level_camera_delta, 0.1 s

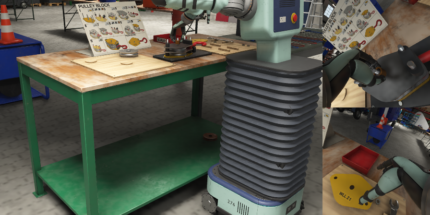R 268 255 2243, -32 90 -29, -67 0 74, 57, tips 13 -8 104, 13 86 105, 5 37 62. L 94 307 1827, 0 100 0, 85 0 -52, 19, tips 12 -24 104, 17 -56 105, 3 -56 105. Base. Camera 1248, 0 35 94, 100 -1 0

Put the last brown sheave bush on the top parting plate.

R500500500t500500500i500500500m500500500 L500505500500500500485t501489497i500509498m500503499 B500500500
